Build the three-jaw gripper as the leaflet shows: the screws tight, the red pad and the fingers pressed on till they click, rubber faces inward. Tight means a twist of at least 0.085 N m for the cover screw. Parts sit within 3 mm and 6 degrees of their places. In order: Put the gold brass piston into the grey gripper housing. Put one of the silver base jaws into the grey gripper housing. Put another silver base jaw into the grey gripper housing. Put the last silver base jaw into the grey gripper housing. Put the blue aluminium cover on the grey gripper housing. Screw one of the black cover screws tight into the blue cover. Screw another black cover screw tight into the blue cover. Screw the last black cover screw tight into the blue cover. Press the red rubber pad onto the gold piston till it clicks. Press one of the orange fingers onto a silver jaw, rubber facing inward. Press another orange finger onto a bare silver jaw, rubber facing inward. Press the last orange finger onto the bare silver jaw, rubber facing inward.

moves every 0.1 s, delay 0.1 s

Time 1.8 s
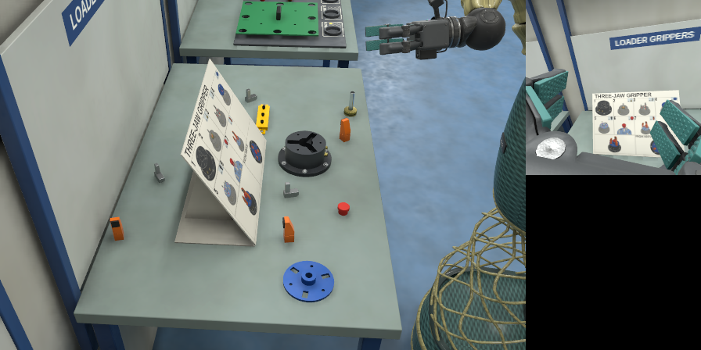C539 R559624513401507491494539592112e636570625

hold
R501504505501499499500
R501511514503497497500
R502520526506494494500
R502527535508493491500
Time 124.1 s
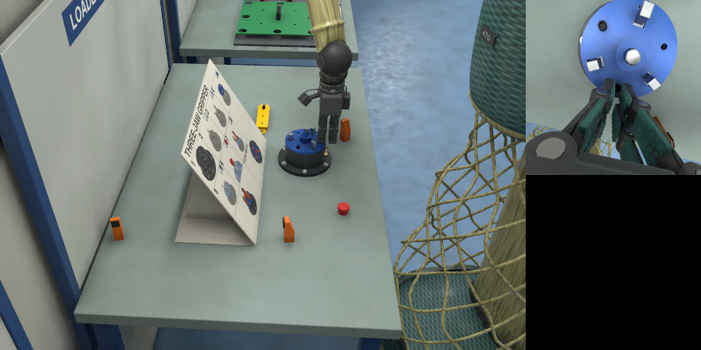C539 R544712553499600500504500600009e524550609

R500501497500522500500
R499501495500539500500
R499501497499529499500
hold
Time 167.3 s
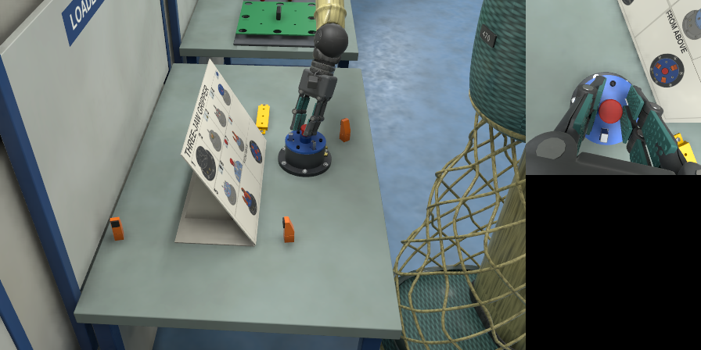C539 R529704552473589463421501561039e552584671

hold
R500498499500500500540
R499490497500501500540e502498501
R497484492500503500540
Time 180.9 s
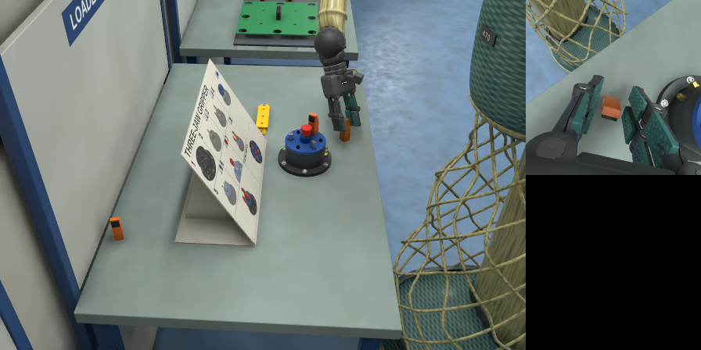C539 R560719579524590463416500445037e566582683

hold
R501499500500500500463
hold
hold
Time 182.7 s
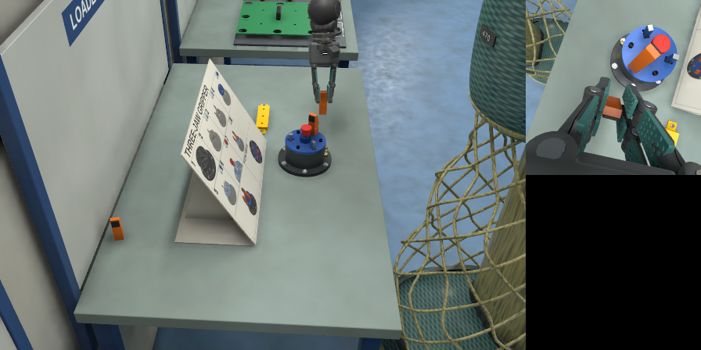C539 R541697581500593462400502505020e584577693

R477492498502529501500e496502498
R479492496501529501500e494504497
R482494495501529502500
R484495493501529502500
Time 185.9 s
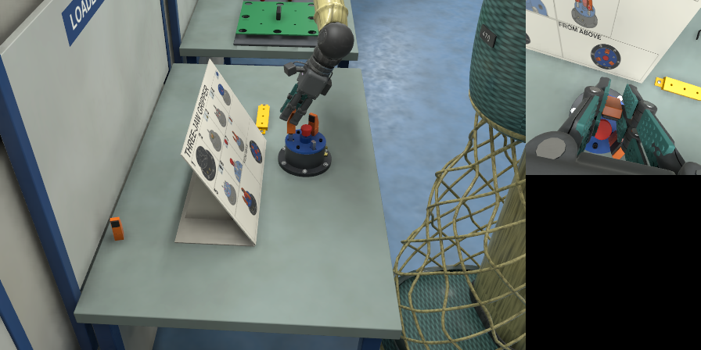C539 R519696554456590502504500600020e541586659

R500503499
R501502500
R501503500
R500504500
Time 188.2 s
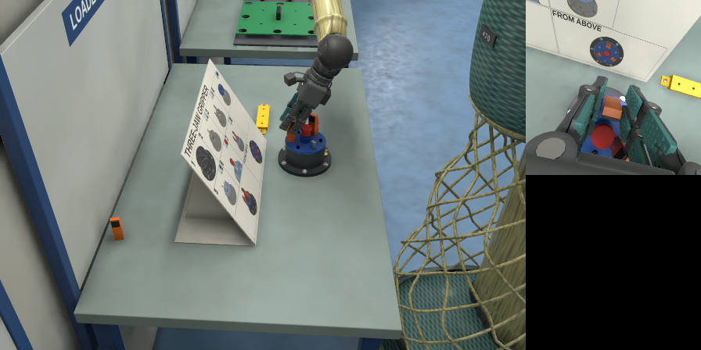C539 R519702554456590502504500600033e539590657

R501498500
R501490500
R500481499
R500477499
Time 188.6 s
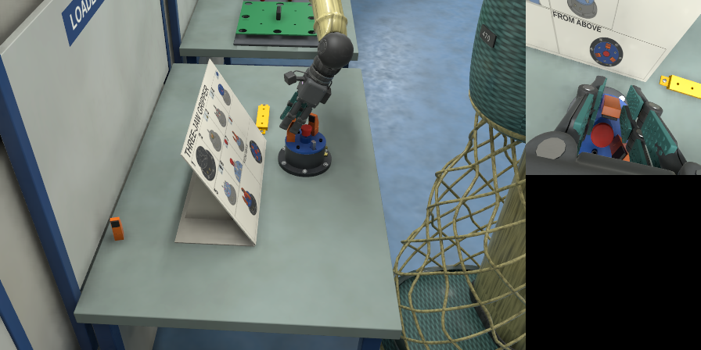C539 R519702554456590502504500600030e540589658

R500478499
R501487499
hold
R499500500
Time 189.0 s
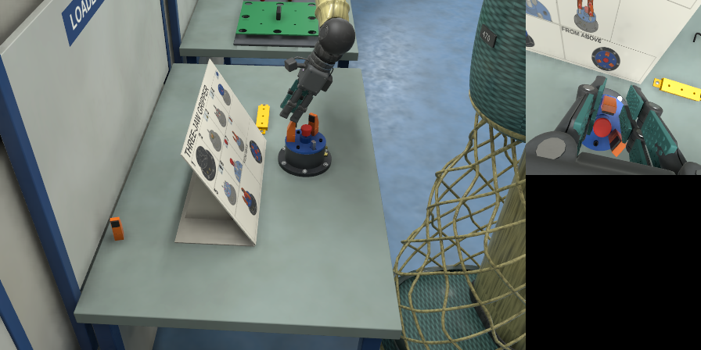C539 R520692554456590501504500600030e541584660

hold
R500498500
R501490499
R500481499
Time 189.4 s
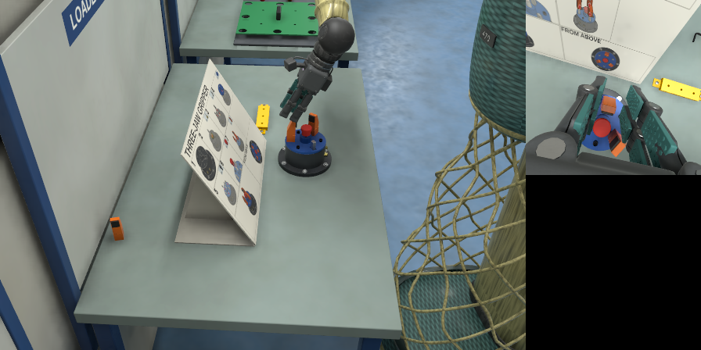C539 R519692554456590502504500600030e542584660

R500477500e507491506
R501479500
R500487499
hold
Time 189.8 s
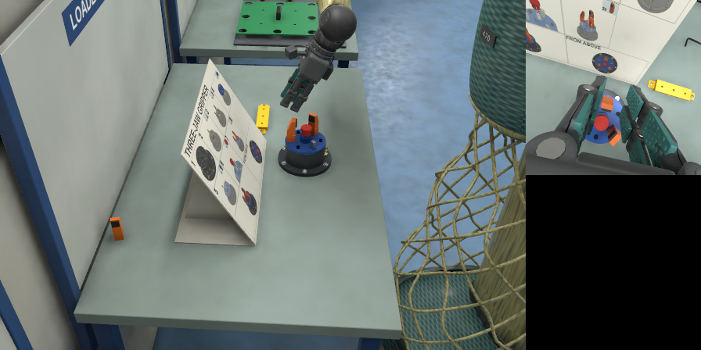C539 R520683554456590502504500600030e544579662

hold
hold
R501500500 B500500501
B500500508
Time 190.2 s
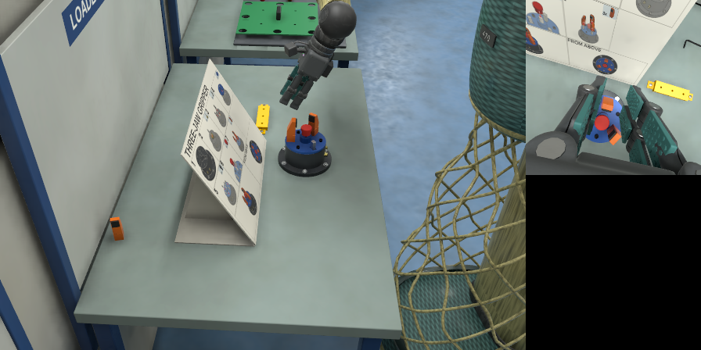C539 R519682554456590502504500600030e544579662

B500500522
B500500537
R499500497 B500500550
B500500560
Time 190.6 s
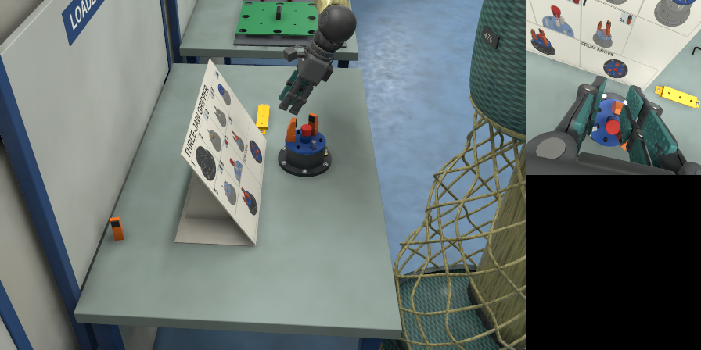C539 R518682545456590499498501600030e536579654

B500500567
R501500499 B500500570
B500500569
B500500564
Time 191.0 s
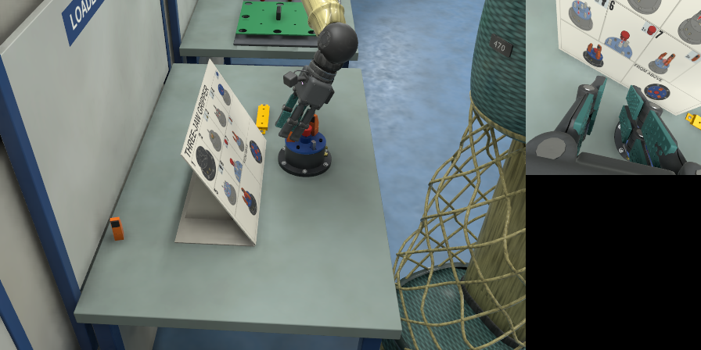C539 R517682514457590490478500598030e513579625

B500500557
B500500545
R500499501 B500500531
B501500515
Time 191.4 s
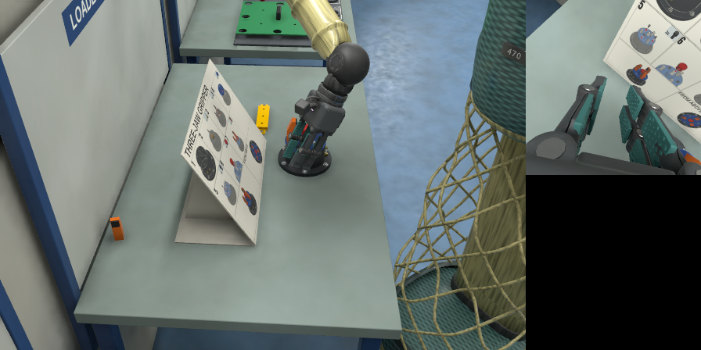C539 R522682488459590483462500592030e499579596

R500500502
R500500502
hold
hold
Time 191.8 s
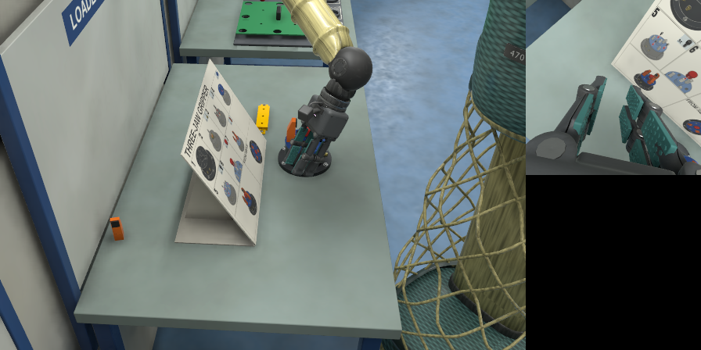C539 R522682485460590482459500591030e497579592

hold
R490498492500505501526
R479496485500510501500
R470495477500514502500
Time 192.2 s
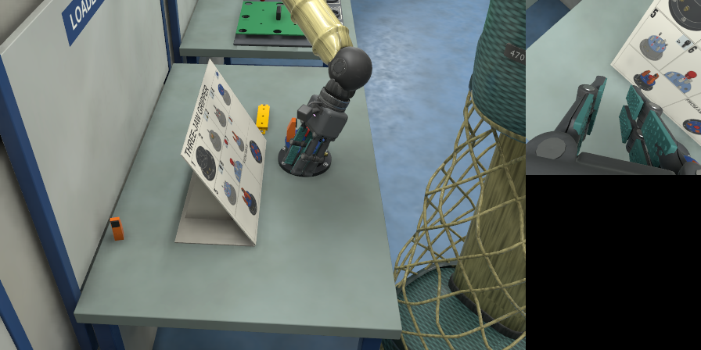C539 R521682484459589483462500593031e496579591

R465494472499517503500
R463494471499519503500
R462493471499519503500
R462493472500518503500
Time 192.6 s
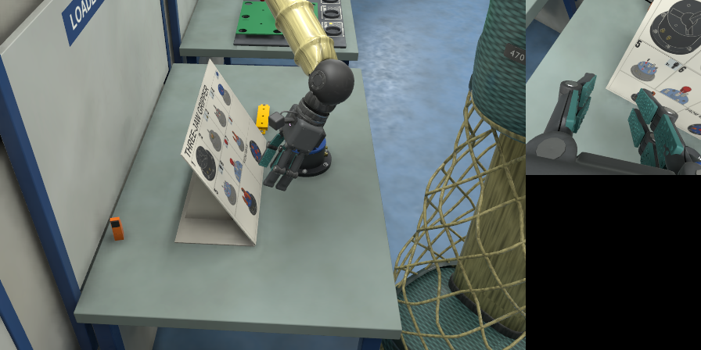C539 R506680472453588493486500599056e494577578

R461493471500519503500e497502466
R462493470499519503500
R462493471499518503500
R463494476499518504500
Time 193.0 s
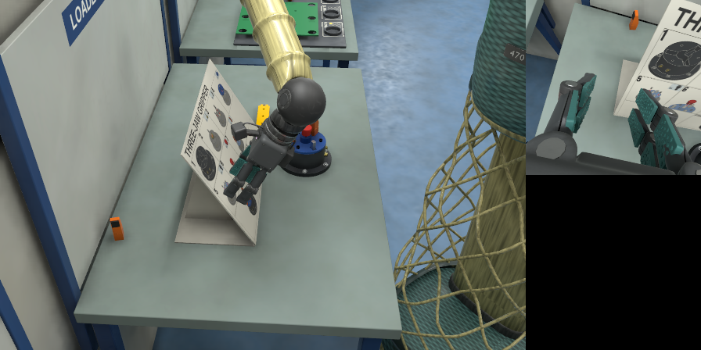C539 R489677460450586507515501599056e493577563

R463496480499519504500
R463498486499519503500
R464500490499518503500
R464502495500518503500
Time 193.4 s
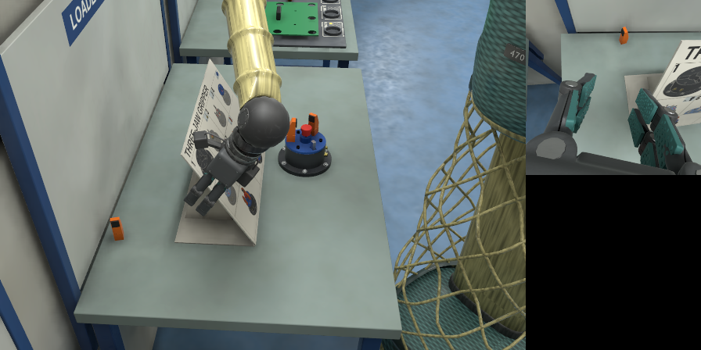C539 R473675450451585520543503590056e494579549

R465503499499518503500
R466504503499518503500
R467506506499518503500
R466506508499519503500
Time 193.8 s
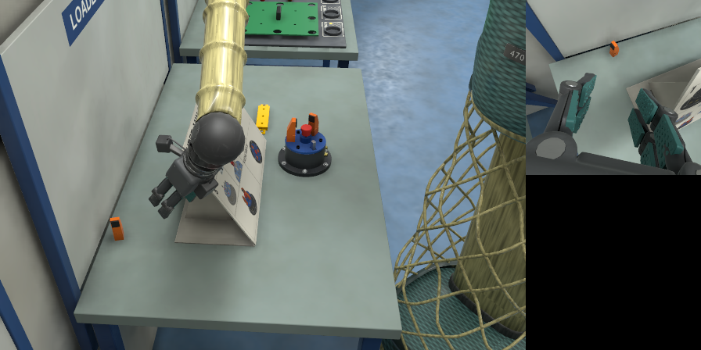C539 R457677450456583533566506575056e494583541

R466508509499519502500
R467511511500518502500
R467515513500518503500e502521490
R468521517499517503500
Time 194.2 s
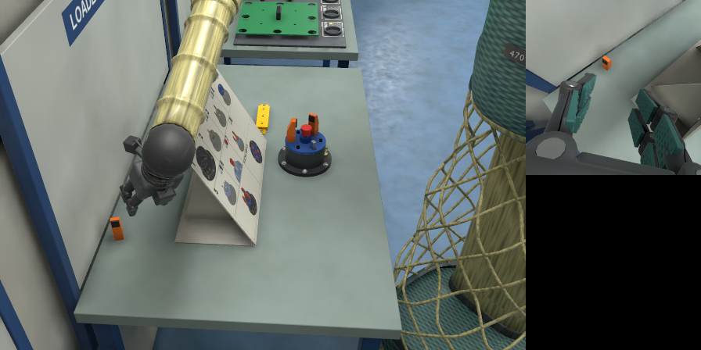C539 R442680453465583544585508552056e495589535

R471526519499516502500
R476530518500513502500
R481533518500510502500
R486531517500507502500
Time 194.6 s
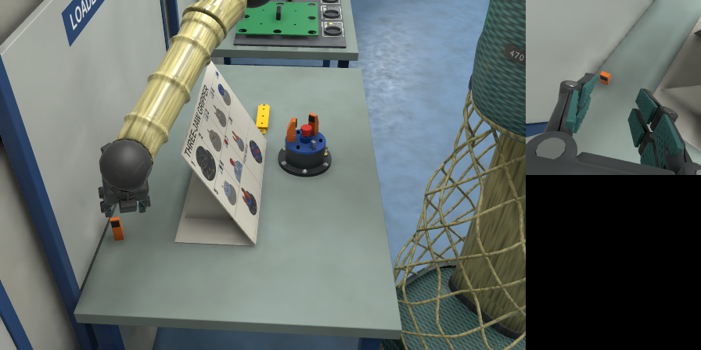C539 R429692461475582551595510529056e496600530

R490524514499505501500
R496513506
R500504501500500501500
hold
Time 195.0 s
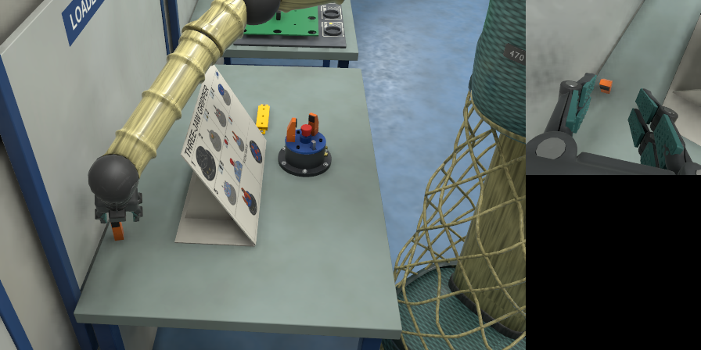C539 R424702467479583552597511521056e497607529

R501499501
R499500501500500500477
R495507504
R492514507500499500500
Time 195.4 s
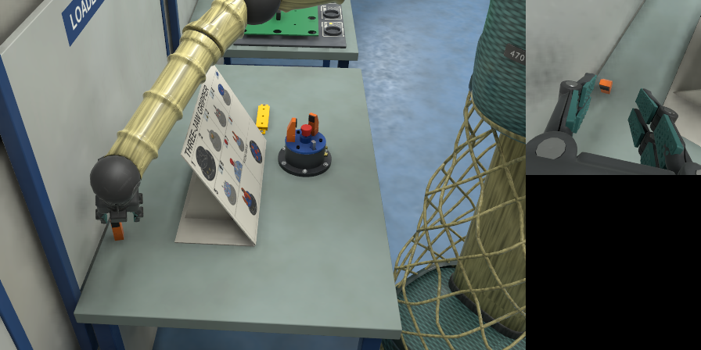C539 R424702467478582553597512521054e497607529

R490518510
R490517511500499500500
R493516510
R495513508
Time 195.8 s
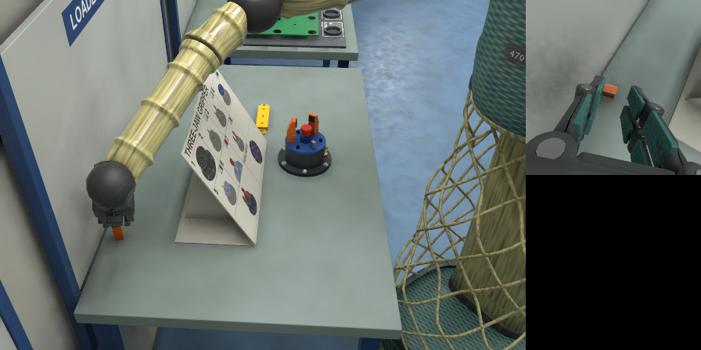C539 R419710471478582552597512522033e497612529

R496512508
R497512508
R497512508
R497511508
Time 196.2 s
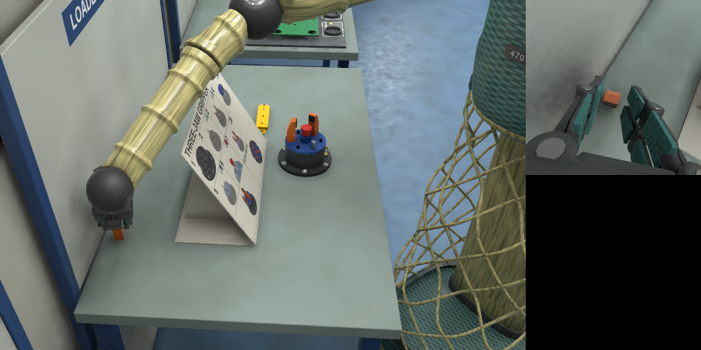C539 R417716474478582552597512522033e498616529

R498507505
hold
R501499499
R501499499500499500467
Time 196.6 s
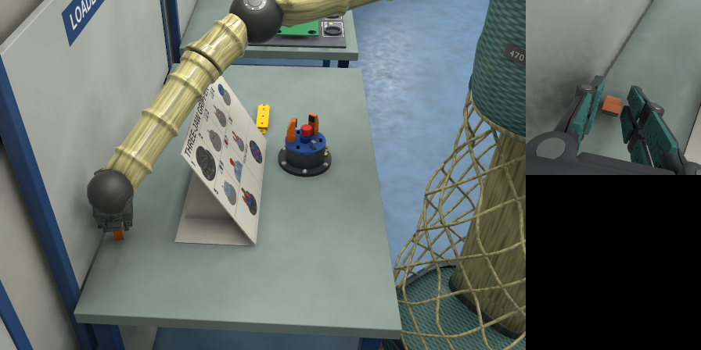C539 R416719477478582552597512523033e498618530

hold
hold
hold
hold
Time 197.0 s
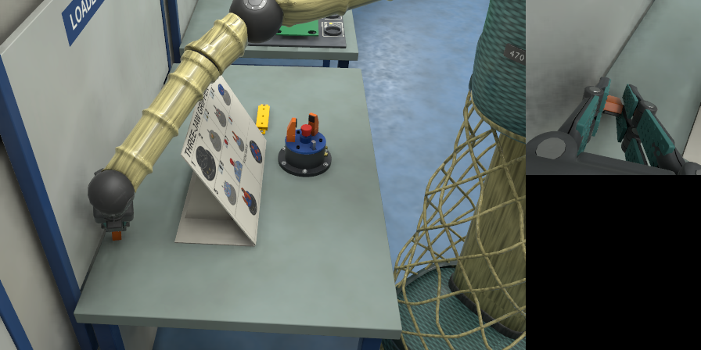C539 R416719476477582552597512523020e498618530

hold
R505490494
R509480487
R513470481500499500500
R516466479500498500500
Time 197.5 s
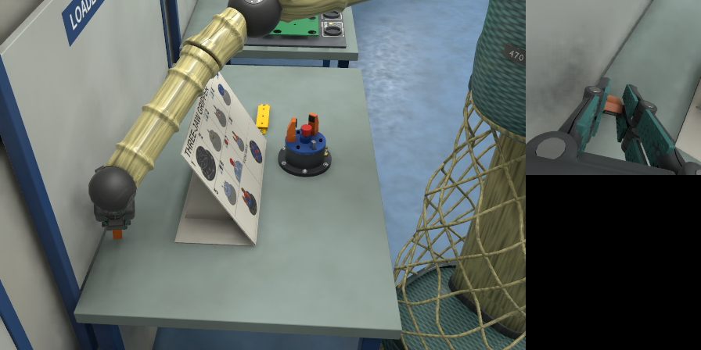C539 R419713473477582552596512524020e497615530

R517464478501495499500
R519464476502491498500
R522464473502486498500
R527463472502481497500
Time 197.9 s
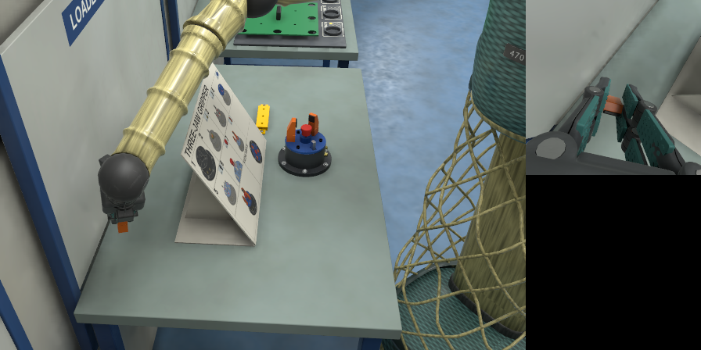C539 R427698463472582550593511535020e496604531

R533465472503476497500
R537470475503473497500e498473514
R541480479502473496500
R543488483501472496500
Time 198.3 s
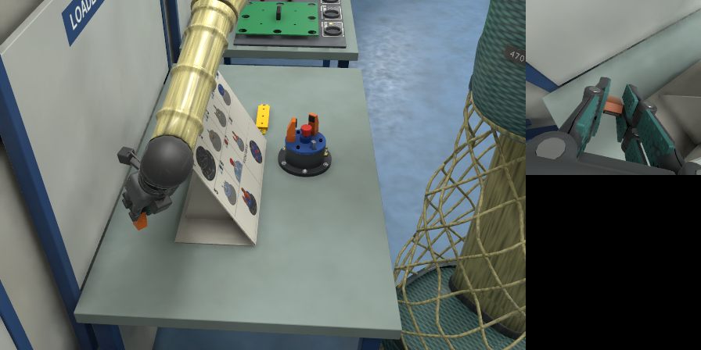C539 R442684451458581540574506567020e495591535

R545492485501471497500
R547494487501472497500
R546495490501472497500
R544496494501471497500
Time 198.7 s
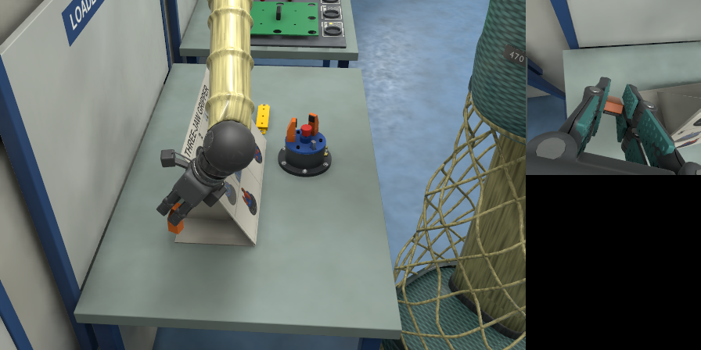C539 R462680445447583520539502592020e494583542

R541497501501471497500
R539497507501471497500
R538499514500471497500
R535499521500472498500e499497546
